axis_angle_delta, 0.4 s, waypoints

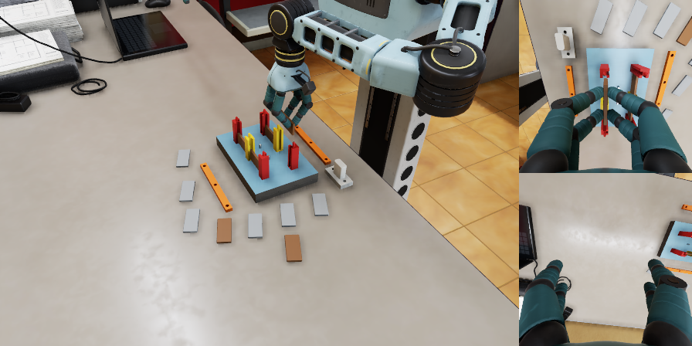R 382 -361 313, 0 0 -100, 0 100 0, 112, tips 19 -66 131, 19 66 131, -19 66 131, -19 -66 131. L 371 76 150, 1 0 -100, 98 -18 1, 1, tips 19 8 130, 19 -8 130, -19 -8 131, -19 8 131. Camera 869 690 680, -42 -62 -66, -82 58 -2

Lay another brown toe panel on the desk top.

right position: 0.0 0.1 0.0; rotation: -0.78 -0.63 0.05 0.1; thumb: 0.0 0.0 0.0; ring: 0.0 0.0 0.0
left position: 4.5 14.1 -3.3; rotation: -0.31 -0.75 -0.58 24.0; gripper: 0.0; thumb: 0.0 -0.8 -0.4; index: 0.0 1.4 -0.7; middle: 0.0 1.6 -0.8; ring: 0.0 -1.7 -0.8
